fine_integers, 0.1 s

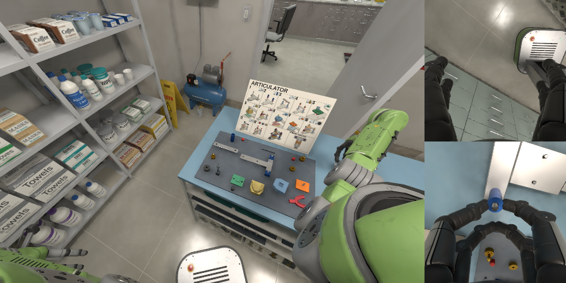R 395 -687 76, 0 -2 -100, -94 34 0, 13, tips 19 -14 145, 18 15 146, -18 5 145, -18 -5 145. L 202 460 87, 0 0 -100, 0 -100 0, 126, tips 18 74 147, 18 -74 147, -18 -74 147, -18 74 147. Base. Head -10 50. Camera 108 -17 698, 63 -11 -77, -17 -98 0
39465,-68721,7562,17926,-25633,169,1331,1858,-1400,14542,1842,1532,14554,-1842,465,14484,-1842,-450,14493,20239,46048,8733,-31409,-1,33,12610,1842,7400,14657,1842,-7409,14653,-1842,-7409,14653,-1842,7408,14653,0,0,0,-1738,8774

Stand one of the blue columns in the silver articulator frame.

39424,-68562,6940,17908,-25663,180,0,1842,1564,12789,1842,-2557,12050,-1842,-3326,11589,-1842,3350,11591,20210,46100,8715,-31419,-2,30,12610,1842,7402,14656,1842,-7410,14652,-1842,-7410,14652,-1842,7410,14652,11,21,3,-1733,8774
